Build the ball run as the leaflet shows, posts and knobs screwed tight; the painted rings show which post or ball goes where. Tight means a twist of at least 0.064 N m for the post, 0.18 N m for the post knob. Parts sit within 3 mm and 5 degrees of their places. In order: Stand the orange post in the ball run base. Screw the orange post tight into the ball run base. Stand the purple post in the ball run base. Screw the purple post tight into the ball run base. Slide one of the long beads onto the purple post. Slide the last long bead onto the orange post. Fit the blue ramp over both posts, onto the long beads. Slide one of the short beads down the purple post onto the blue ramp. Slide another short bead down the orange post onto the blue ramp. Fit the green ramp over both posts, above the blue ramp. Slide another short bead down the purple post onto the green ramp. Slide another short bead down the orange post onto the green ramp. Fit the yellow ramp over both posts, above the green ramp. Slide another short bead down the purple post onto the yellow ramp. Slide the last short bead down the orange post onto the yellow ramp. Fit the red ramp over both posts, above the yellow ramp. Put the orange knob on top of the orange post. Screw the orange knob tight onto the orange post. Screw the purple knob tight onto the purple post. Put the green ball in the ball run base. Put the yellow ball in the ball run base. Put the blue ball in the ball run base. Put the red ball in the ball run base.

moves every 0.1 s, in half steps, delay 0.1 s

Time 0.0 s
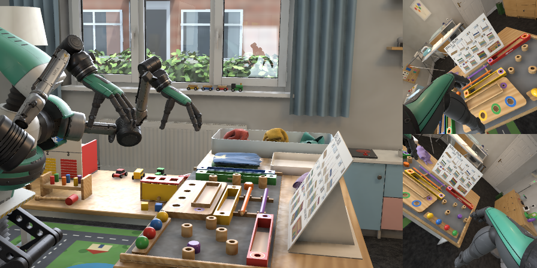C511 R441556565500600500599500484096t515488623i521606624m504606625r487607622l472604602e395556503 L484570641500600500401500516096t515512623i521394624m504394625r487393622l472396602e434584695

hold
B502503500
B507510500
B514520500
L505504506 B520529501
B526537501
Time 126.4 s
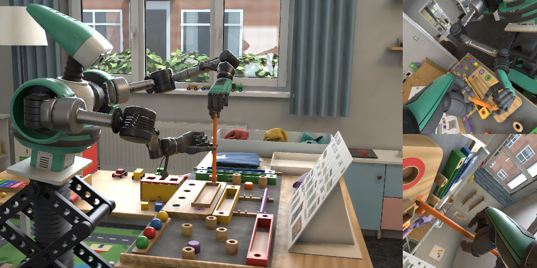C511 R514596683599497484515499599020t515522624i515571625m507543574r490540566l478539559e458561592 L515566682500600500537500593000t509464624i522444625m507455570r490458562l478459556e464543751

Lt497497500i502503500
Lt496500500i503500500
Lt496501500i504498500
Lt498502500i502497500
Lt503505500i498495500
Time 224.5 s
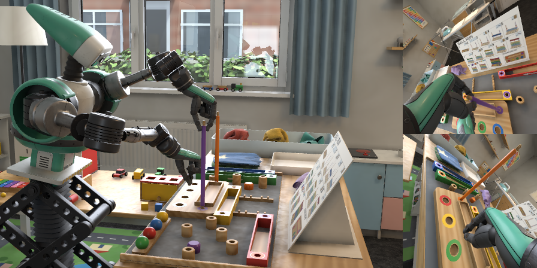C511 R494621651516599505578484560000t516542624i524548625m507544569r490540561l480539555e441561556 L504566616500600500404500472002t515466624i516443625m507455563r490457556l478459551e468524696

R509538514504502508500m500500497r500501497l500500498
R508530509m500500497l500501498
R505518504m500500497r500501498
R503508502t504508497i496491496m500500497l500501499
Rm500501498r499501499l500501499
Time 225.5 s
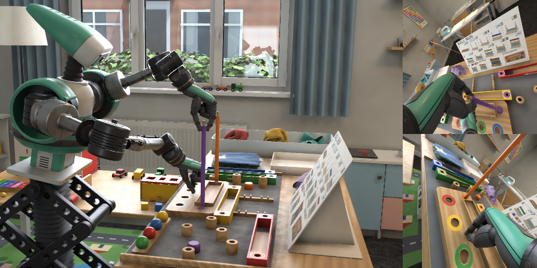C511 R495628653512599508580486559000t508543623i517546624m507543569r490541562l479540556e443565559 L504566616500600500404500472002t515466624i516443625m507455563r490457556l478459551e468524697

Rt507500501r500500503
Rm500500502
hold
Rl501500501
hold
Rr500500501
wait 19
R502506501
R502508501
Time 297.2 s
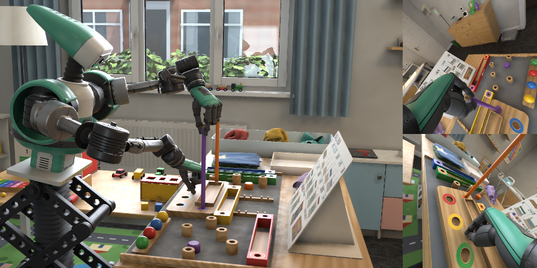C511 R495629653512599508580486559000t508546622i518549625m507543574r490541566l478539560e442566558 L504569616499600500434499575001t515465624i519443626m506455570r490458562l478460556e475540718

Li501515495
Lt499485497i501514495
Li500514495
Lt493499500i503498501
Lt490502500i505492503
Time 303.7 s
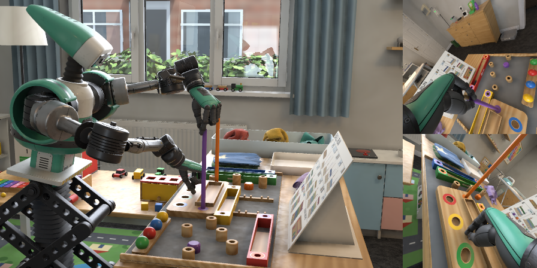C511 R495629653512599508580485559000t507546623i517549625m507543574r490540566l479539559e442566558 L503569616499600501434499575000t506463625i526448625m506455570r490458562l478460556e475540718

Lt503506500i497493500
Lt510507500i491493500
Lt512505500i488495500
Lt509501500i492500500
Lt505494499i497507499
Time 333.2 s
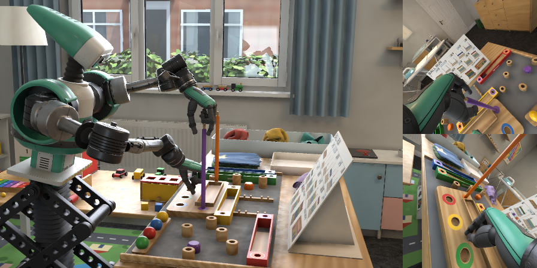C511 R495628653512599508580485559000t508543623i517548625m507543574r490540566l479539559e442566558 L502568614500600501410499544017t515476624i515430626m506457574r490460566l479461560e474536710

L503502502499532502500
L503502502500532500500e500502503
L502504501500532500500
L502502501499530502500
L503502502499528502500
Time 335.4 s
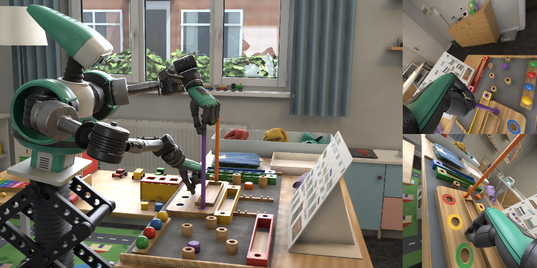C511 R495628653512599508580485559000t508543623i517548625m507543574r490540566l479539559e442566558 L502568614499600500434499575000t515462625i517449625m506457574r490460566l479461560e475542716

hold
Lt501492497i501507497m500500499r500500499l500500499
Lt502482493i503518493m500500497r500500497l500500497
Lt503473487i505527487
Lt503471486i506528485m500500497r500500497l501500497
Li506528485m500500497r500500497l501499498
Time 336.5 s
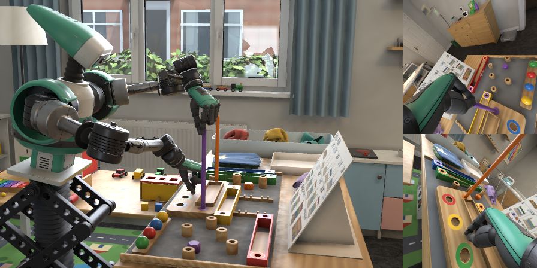C511 R495628653512599508580485559000t508543623i517548625m507543574r490540566l479539559e442566558 L502568614499600500434499575000t515459624i517451625m507456566r491460559l479460553e475542716

Lm500499498r499499498
Lm500499498r499499499l500499499
Lr499499499l500499499
Lm500499499r500499499
Lr500499499
Lr500499499
hold
hold
Lr500499500
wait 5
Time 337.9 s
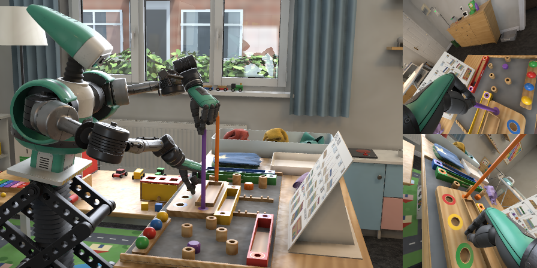C511 R495628653512599508580485559000t508543623i517548625m507543574r490540566l479539559e442566558 L502568614499600500434499575000t515459624i517451625m507455563r490457556l478458551e475542716

L503502502500502500500
L503502502500506500500
L503502502500508500500
L505504504500508500500
L505504504500508500500
L503502502500508500500
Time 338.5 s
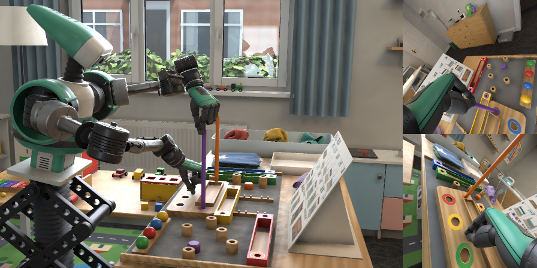C511 R495628653512599508580485559000t508543623i517548625m507543574r490540566l479539559e442566558 L502568614499600500438499578000t515459624i517451625m507455563r490457556l478458551e475542717

L503502502500508500500
L504504501499508502500
L506504502499508502500
L503502502500508500500
L503502502500508500500
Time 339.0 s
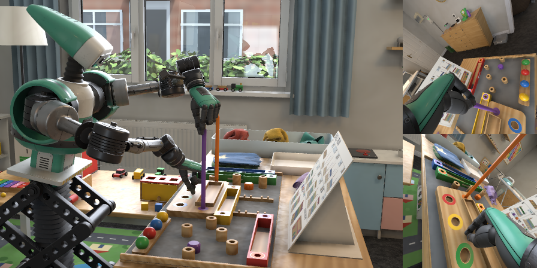C511 R495628653512599508580485559000t508543623i517548625m507543574r490540566l479539559e442566558 L502568614499600500444499583000t515459624i517451625m507455563r490457556l478458551e475543717

L503502502500508500500
L506504502500508500500
L506504502500508500500
L503502502499508502500
L503502502499508502500
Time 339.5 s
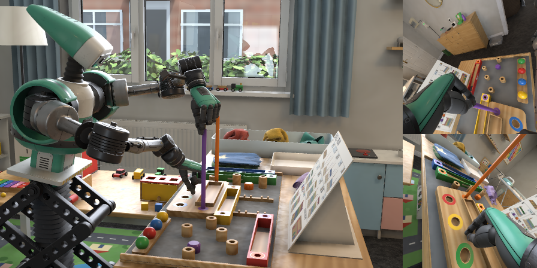C511 R495628653512599508580485559000t508543623i517548625m507543574r490540566l479539559e442566558 L502568614499600500450499587000t515459624i517451625m507455563r490457556l478458551e475544717

L506504502500508500500
L506504502500508500500
L503502502500508500500
R503504502 L503502502500508500500
L505504504500508500500
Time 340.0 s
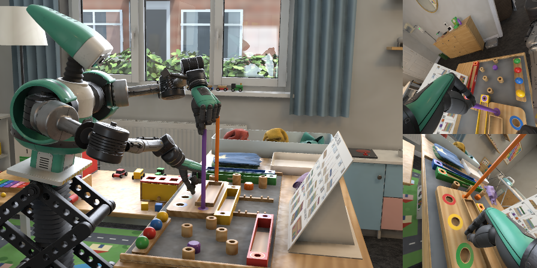C511 R495628653512599508580485559000t508543623i517548625m507543574r490540566l479539559e442566558 L502568614499600500457500590000t515459624i517451625m507455563r490457556l478458551e476545717

L506504502499508502500
L506502502499508502500
L503504502500508500500
L503504502500508500500
L505502504500508500500
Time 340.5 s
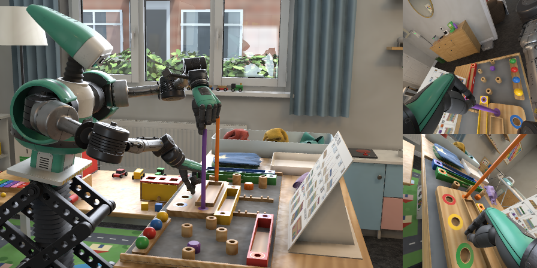C511 R495628653512599508580485559000t508543623i517548625m507543574r490540566l479539559e442566558 L502568614499600500463500593000t515459624i517451625m507455563r490457556l478458551e476546717

L505502504500508500500
L506504502500506500500
hold
hold
hold
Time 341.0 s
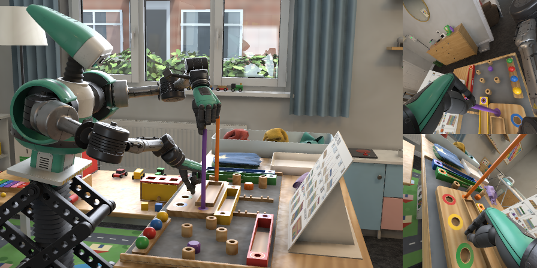C511 R495628653512599508580485559000t508543623i517548625m507543574r490540566l479539559e442566558 L502568614499600500468500595000t515459624i517451625m507455563r490457556l478458551e476547716

Lt503474488i505524488m500500501
Lt501491495i501507496m500501505r500500503l501502502
Lt500510500i499487500m500503508r500502505l500501504
Lt499517500i498481501m500501507r500503508l500502505
Lt498515501i498482501
L502502504t498512500m500500502r500501505l500500502
Lt500504500m500500502r500500502l500500502
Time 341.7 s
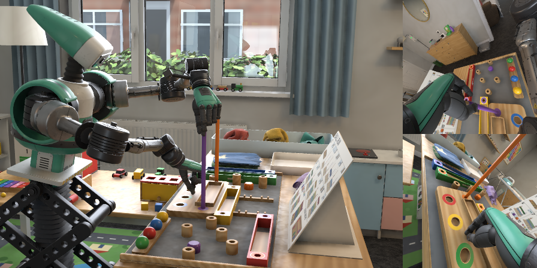C511 R495628653512599508580485559000t508543623i517548625m507543574r490540566l479539559e442566558 L502568614499600500468500595015t515474624i515433626m507456571r490460564l478461556e476547716

Lt500501500m500500502
Lt500499500m500500502l500500502
hold
Ll501500501
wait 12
L503502502500486500500
L503502502500474500500
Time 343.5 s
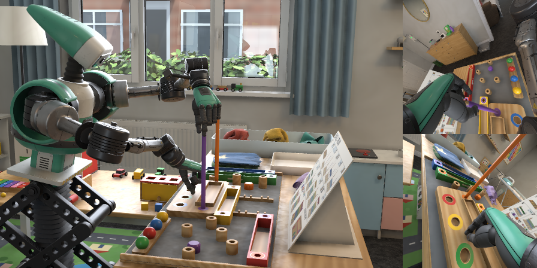C511 R495628653512599508580485559000t508543623i517548625m507543574r490540566l479539559e442566558 L502568614499600500468500595017t515476624i515430626m507457574r490460566l479461559e476547716

L503502502500468500500
L503502502500466500500
L503502502500466500500
L503502502500466500500
L502504501500466500500
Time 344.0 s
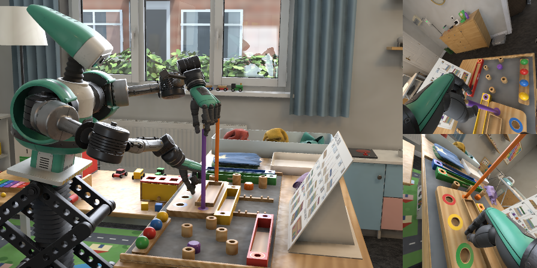C511 R495628653512599508580485559000t508543623i517548625m507543574r490540566l479539559e442566558 L502568614499600500443500582017t515476624i515430626m507457574r490460566l479461559e475544717

L502504501500466500500
L503502502500468500500e496474475
L503502502500468500500
L503502502502466501500
L503504502502468501500
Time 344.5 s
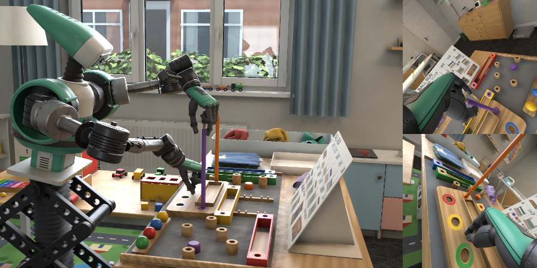C511 R495628653512599508580485559000t508543623i517548625m507543574r490540566l479539559e442566558 L502568614499600499419500559017t515476624i515430626m507457574r490460566l479461559e475539714

L503502502500480500500
hold
Rt507500501
hold
hold
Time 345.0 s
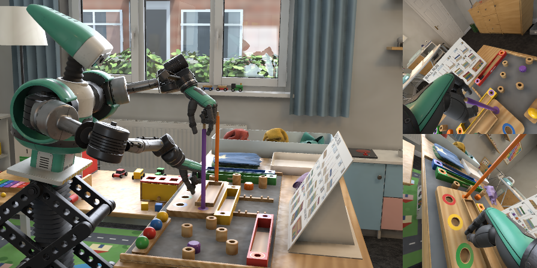C511 R495628653512599508580485559000t508543624i517549625m507543574r490540566l479539559e442566558 L502568614499600500412499548017t515476624i515430626m507457574r490460566l479461559e475538712

hold
L503502502
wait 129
L503496502
L503486502
L505472504500498500500
L507464508500494500500
L510464510500484500500
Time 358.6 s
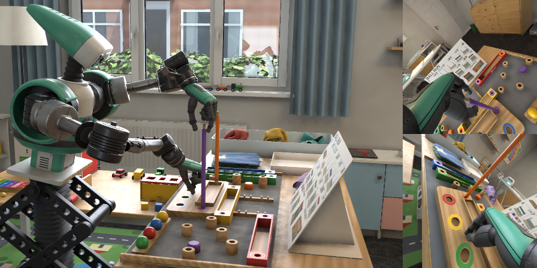C511 R495628653512599508580485559000t508543624i517549625m507543574r490540566l479539559e442566558 L502565614499600500412499548017t515476624i515430626m507457574r490460566l479461559e474537712

L512470511501476498500
L510480507501480498500
L506490505500486500500
Le494482481
L505500504
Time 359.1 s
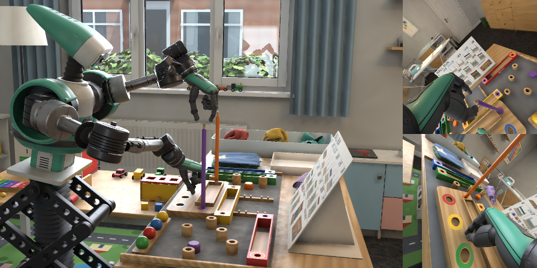C511 R495628653512599508580485559000t508543624i517549625m507543574r490540566l479539559e442566558 L504558616500600500406500534017t515476624i515430626m507457574r490460566l479461559e473532709

hold
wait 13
Lt500501500i500498500m499500501
Lt500508502i500489502m499499510
Lt500521502i504477502m498487534
Lt500530499i504474499m498456547
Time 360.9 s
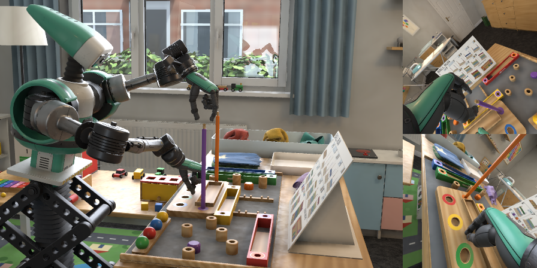C511 R495628653512599508580485559000t508543624i517549625m507543574r490540566l479539559e442566558 L504557616500600500406500533021t515478625i515426626m506457577r490460566l479461559e473531709

Lt500526497i506479497m499442537
Lt500517497i506486497m502458515
Lm502478501
Lm502490499
hold
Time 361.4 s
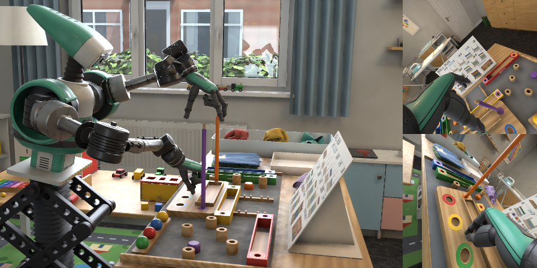C511 R495628653512599508580485559000t508543624i517549625m507543574r490540566l479539559e442566558 L504557616500600500406500533096t515512623i523395624m506400626r490460566l479461559e473531709

Lm500497500
hold
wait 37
L503506502t500495501i500505501m500506500
L503510502t500489501i500511501m500511500
R503506502 L502516504t500488501i500512501m500512500
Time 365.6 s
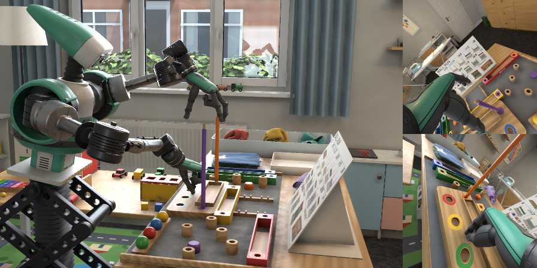C511 R495628653512599508580485559000t508543624i517549625m507543574r490540566l479539559e442566558 L504558616500600500406500533092t515507624i524401626m506399625r490460566l479461559e473531709

R503508502 L502518504t500487500i500511500m500512500
R502508501 L503522502t500487500i500511500m500512500
R502510501 L503522502t500487500i500511500m500512500
L505522504t500487500i500511500m500512500
L505522504t500488500i500511500m500512500
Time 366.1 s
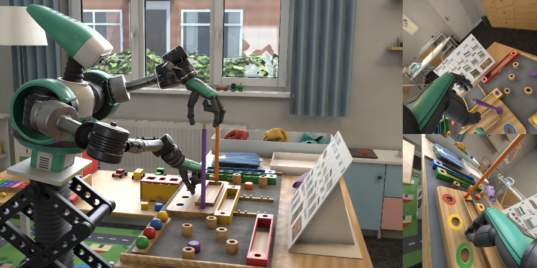C511 R495628653513599508580485559000t508543624i517549625m507543574r490540566l479539559e442566558 L504563616500600500406500533053t515486624i524419626m506419625r490460566l479461559e473534710

L503524502t500490500i500512500m500512500
Ri500501500 L503524502t500502500i500501500m500501500
L503522502t500496499i500503499m500502499r500500499
L503520502t500499500i500504500m500503500r500500501
Ri499502501 L503514502t500496500i500505500
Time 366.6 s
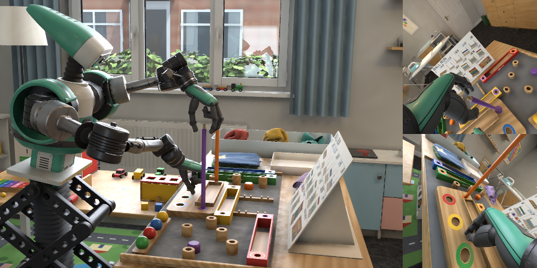C511 R495628653513599508580485559000t508543624i518548625m507543574r490540566l479539559e442566558 L504567616500600500406500533037t515479624i524428625m506427625r490460565l479461559e474536711

L505510504t500497500r500500501
Lt500495499i500502499m500502499r500500499
Rt508512496i502488495m500500498r500500498l500501498 L503504502t501489498i499506499m500505499r500500497l500500498
Rt508513496i503486495m500500497r500500497l501500497 Lt500501500i500501500m501500500r499500500l500501500
Rt508514496i502487495m500500497r500500497l501500497 Lt500498500i500501500m500502500r499500500l500501500
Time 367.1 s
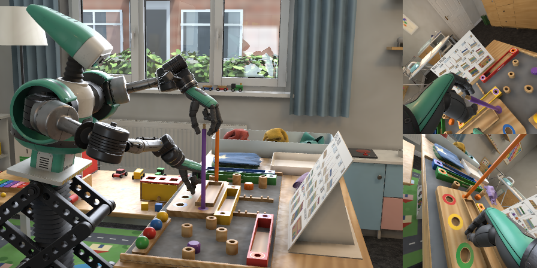C511 R495629653513599508580485559000t509546623i520546624m507543572r490541564l479539557e442566558 L504569616500600500406500533021t516470623i523435625m506434625r490460565l479461558e474537711

Rt507511496m500500497r500500497l500500498 Lt499504502i501497501m500498501r500500501l500500501
Rt505494502i496506502m500500497r500500497l500501498 Lt500502501
Rm500500499r500501500l500501500 Li500498500
Rm500500502r500500503l500500502
Rm500500504r500500504l500499503
